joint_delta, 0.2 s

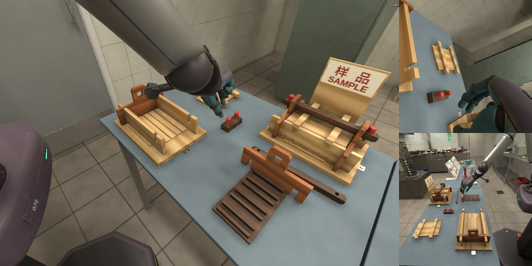R joints 31 34 36 115 -82 -17 12, 564 93 193, 42 -2 -91, 45 87 19, 27, tips 15 26 125, 24 68 126, 6 68 125, -10 40 66, -22 39 60. Torso joints 705. Base. Camera 334 -277 487, 31 68 -67, 91 -41 0

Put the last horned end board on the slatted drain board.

R435494386483766497320501t500499500i500500500m500500500r500500499l500500500 B500500500
